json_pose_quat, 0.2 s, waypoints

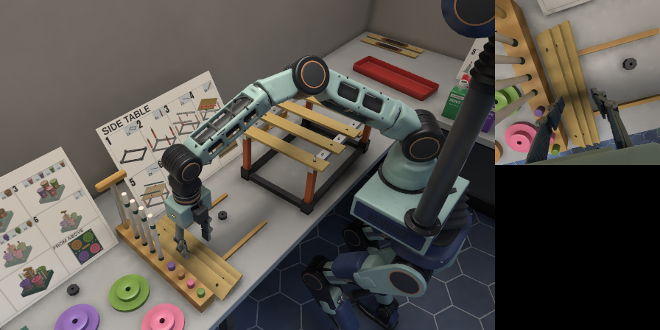R 341 539 51, 0 -2 -100, -1 -100 2, 64. Base. Camera -172 908 880, 49 -55 -67, -75 -67 0
{"arm": {"position": [0.341, 0.539, 0.051], "rotation": [0.008, 1.000, -0.003, 0.002], "gripper": 0.064}, "base": [0.000, 0.000, 0.000]}

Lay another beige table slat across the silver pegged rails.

{"arm": {"position": [0.341, 0.540, 0.041], "rotation": [0.001, 1.000, -0.001, -0.001], "gripper": 0.070}}
